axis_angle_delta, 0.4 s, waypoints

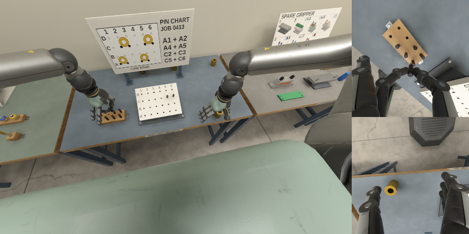R 401 -283 945, 0 0 -100, 0 100 0, 126, tips 0 -75 145, 23 74 147, 0 74 147, -23 74 147. L 547 276 954, 7 1 -100, 71 -70 4, 6, tips 0 13 144, 23 -90 140, 0 -10 146, -23 -90 140. Base. Camera 119 -13 1513, 48 -10 -87, -20 -98 0

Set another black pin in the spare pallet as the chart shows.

right position: 0.0 0.0 0.0; thumb: 0.0 0.0 0.0; index: 0.0 0.0 0.0; middle: 0.0 0.0 0.0; ring: 0.0 0.0 0.0
left position: -3.2 -9.0 2.4; rotation: 0.13 -0.99 0.07 4.2; gripper: 0.0; thumb: 0.0 -1.3 -0.6; index: 0.0 0.3 0.1; middle: 0.0 2.0 -1.0; ring: 0.0 0.1 0.1
base: 0.0 0.0 0.0
